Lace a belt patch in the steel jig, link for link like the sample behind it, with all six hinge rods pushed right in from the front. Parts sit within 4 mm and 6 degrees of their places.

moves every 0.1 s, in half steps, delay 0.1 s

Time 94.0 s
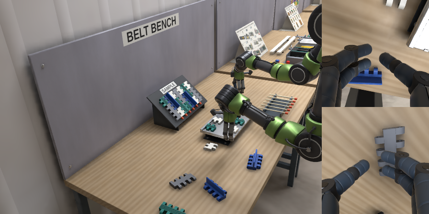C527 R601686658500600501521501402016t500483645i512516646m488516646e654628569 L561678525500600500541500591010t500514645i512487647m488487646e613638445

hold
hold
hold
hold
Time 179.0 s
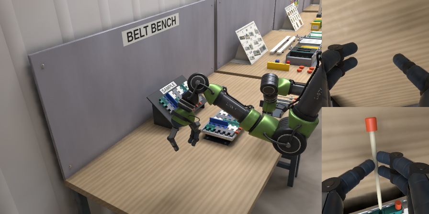C527 R610689552485597479443474422001t500491645i512509646m488509646e691638527 L508654480500600501413500451050t500534646i512467647m488467647e593634452

R484502512
R484502514
R479500515
R474498520
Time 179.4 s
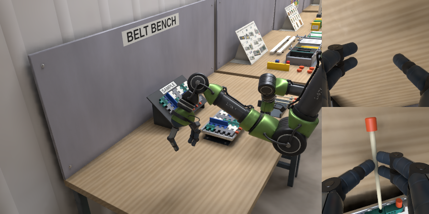C527 R607690554485597479443474422001t500491645i512509646m488509646e688638527 L508654480500600501413500451050t500534646i512467647m488467647e593634452

R464498528
R452498535
R444500541
R441498543t500510496i500490496m500490496
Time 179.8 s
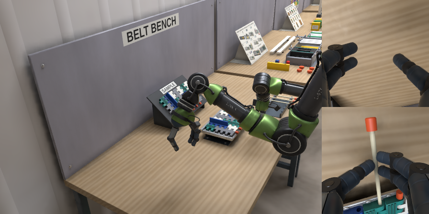C527 R602690558485597479443474422001t500491645i512509646m488509646e682638529 L508654480500600501413500451050t500534646i512467647m488467647e593634452

R451498537t500503499i500497499m500497499
R464498528t500499500i500501500m500501500
Rt500498500i500502500m500502500
R497498505t500497500i500503500m500503500
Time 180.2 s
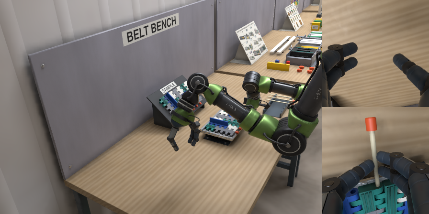C527 R594690564485597479443474422003t500490645i512510647m488510646e672638533 L508654480500600501413500451050t500534646i512467647m488467647e593634452

R513498491t500496500i500504500m500504500
R530500479t500493500i500506500m500506500
R553500462
R571500448
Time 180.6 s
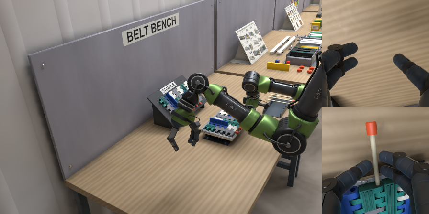C527 R594690564485597479443474422012t500485645i512514647m488514646e673638532 L508654480500600501413500451050t500534646i512467647m488467647e593635452

R581500445
R582500449i500501500
R572504471
R555508494
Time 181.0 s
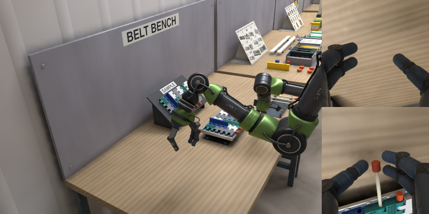C527 R604690557485597479443474422019t500482645i512517647m488517646e686638528 L508654480500600501413500451050t500534646i512467647m488467647e593635452

R526508511
R499504520
R474500526
R458498533
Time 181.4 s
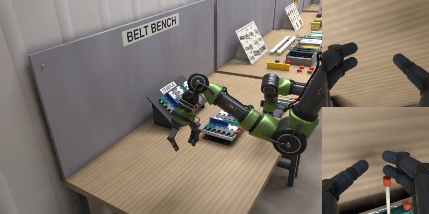C527 R611691556485597479443474422019t500481645i512518647m488518646e691638526 L508654480500600501413500451050t500534646i512467647m488467647e593634452

R446498540
R438498546
R441498544
R449498538
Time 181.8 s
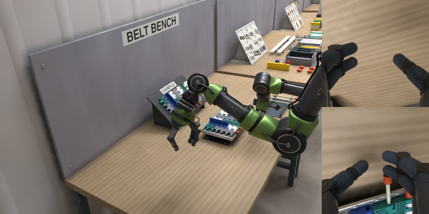C527 R603691562485597479443474422019t500481645i512518647m488518646e682638529 L508654480500600501413500451050t500534646i512467647m488467647e593634452

R464498528
R477496519
hold
R497498503
